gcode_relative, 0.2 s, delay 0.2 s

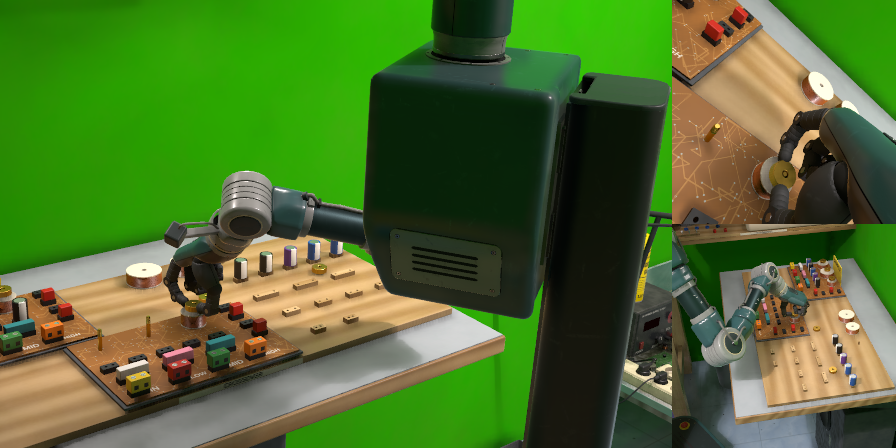R 482 -266 42, 0 0 -100, 87 -49 0, 10, tips 18 28 106, 24 63 108, 6 43 71, -10 40 63, -21 39 57. Base. Camera -150 931 705, 31 -88 -36, -94 -35 4

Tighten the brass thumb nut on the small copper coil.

G91 G1 X-0.8 Y0.3 Z-0.1 A0.1 B-0.1 C-11.2 S0.0
M100 (thumb) 0.4 0.9 -0.2
M100 (middle) 0.0 0.1 -2.7
M100 (ring) 0.0 0.0 -1.3
M100 (little) -0.6 -0.5 -1.3
